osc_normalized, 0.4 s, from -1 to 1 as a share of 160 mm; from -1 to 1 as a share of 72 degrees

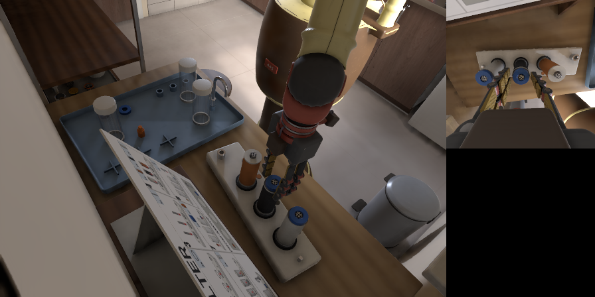R 528 378 176, 0 0 -100, -12 -99 0, 50. Base. Camera 873 583 720, -42 -48 -77, -81 58 8

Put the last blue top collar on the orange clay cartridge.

[0.002, -0.030, 0.094, 0.000, 0.000, 0.000, 0.24, 0.000, 0.000, 0.000]
